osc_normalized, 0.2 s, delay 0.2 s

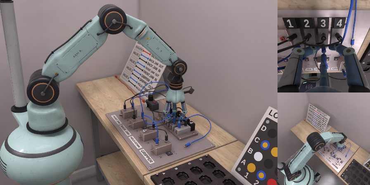R 505 -213 83, -2 -3 -100, -64 -77 3, 28, tips 0 -21 147, 21 12 147, -18 10 146. Camera -279 -1015 755, 53 73 -44, 81 -59 -2

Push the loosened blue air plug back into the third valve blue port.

[-0.001, 0.001, -0.002, 0.005, -0.003, 0.000, 0.65, 0.000, 0.000, 0.000, 0.000, 0.000, 0.000, 0.000, 0.000, 0.000]
